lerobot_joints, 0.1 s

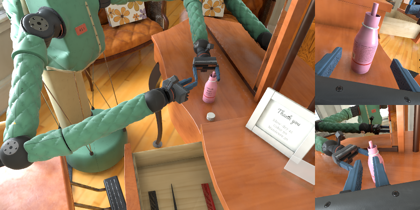R joints 55 57 -56 115 119 -20 137, 786 -136 166, 43 90 -9, 90 -43 -2, 21. L joints 84 48 -99 109 -64 1 -35, 818 21 82, 44 -88 -21, -89 -45 0, 95. Torso joints 652. Camera 989 -932 841, -29 64 -71, 91 42 1
{"right_j1.pos": 54.8, "right_j2.pos": 57.5, "right_j3.pos": -56.2, "right_j4.pos": 114.7, "right_j5.pos": 118.7, "right_j6.pos": -20.2, "right_j7.pos": 137.0, "right_grip.pos": 19, "left_j1.pos": 84.0, "left_j2.pos": 47.9, "left_j3.pos": -98.6, "left_j4.pos": 109.5, "left_j5.pos": -64.2, "left_j6.pos": 1.0, "left_j7.pos": -34.5, "left_grip.pos": 87, "t1.pos": 651.8}

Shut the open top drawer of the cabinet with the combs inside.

{"right_j1.pos": 57.4, "right_j2.pos": 65.7, "right_j3.pos": -60.3, "right_j4.pos": 119.8, "right_j5.pos": 116.7, "right_j6.pos": -18.4, "right_j7.pos": 142.6, "right_grip.pos": 16, "left_j1.pos": 85.5, "left_j2.pos": 50.6, "left_j3.pos": -99.3, "left_j4.pos": 112.4, "left_j5.pos": -64.1, "left_j6.pos": 1.1, "left_j7.pos": -34.0, "left_grip.pos": 87, "t1.pos": 652.7}
